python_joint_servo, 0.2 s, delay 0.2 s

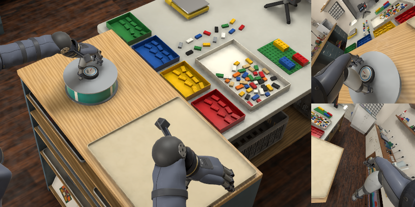R joints 102 13 -74 83 -115 96 -115, 596 5 1167, 0 0 -100, 100 0 0, 96, tips 15 -12 123, 21 106 124, 4 106 125, -13 107 122, -28 104 102. L joints 53 94 -64 77 79 -45 25, 453 715 949, 1 1 -100, -82 -57 -2, 82, tips 15 2 124, 21 -95 126, 4 -95 126, -12 -96 122, -28 -96 106. Torso joints 681. Camera 250 -602 2218, 22 63 -74, 95 -30 3
right.servo_j([1.780, 0.234, -1.293, 1.449, -2.014, 1.674, -2.010])
right.gripper.move(0.096)
right.move_thumb(0.015, -0.012, 0.123)
right.move_index(0.021, 0.106, 0.124)
right.move_middle(0.004, 0.106, 0.125)
right.move_ring(-0.013, 0.107, 0.122)
right.move_little(-0.028, 0.104, 0.102)
left.servo_j([0.934, 1.647, -1.118, 1.344, 1.382, -0.783, 0.440])
left.gripper.move(0.082)
left.move_thumb(0.015, 0.002, 0.124)
left.move_index(0.021, -0.095, 0.126)
left.move_middle(0.004, -0.095, 0.126)
left.move_ring(-0.012, -0.096, 0.122)
left.move_little(-0.028, -0.096, 0.106)
torso.move(0.681)

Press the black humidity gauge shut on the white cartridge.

right.servo_j([1.780, 0.233, -1.293, 1.448, -2.015, 1.674, -2.011])
left.servo_j([0.971, 1.673, -1.050, 1.392, 1.380, -0.884, 0.424])
left.gripper.move(0.095)
left.move_thumb(0.015, 0.008, 0.125)
left.move_index(0.021, -0.102, 0.126)
left.move_middle(0.004, -0.101, 0.126)
left.move_ring(-0.012, -0.102, 0.122)
left.move_little(-0.028, -0.101, 0.104)
